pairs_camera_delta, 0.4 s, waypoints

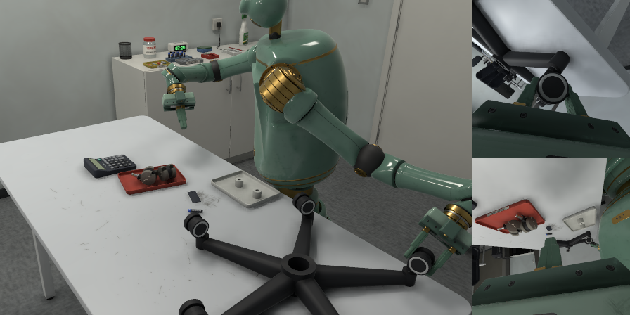R -186 -113 1560, 22 91 -36, 94 -10 31, 0. L 424 242 1023, -68 73 -10, 72 63 -30, 49. Base. Camera 698, 3 -91 -42

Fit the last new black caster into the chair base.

R: position x=+0 y=+0 z=+0 grip=+1 | L: position x=+0 y=-3 z=-3 rotation rx=+0.0 ry=-0.1 rz=+0.0 grip=-10 | base forward=+0 left=+0 turn_left=+0.0
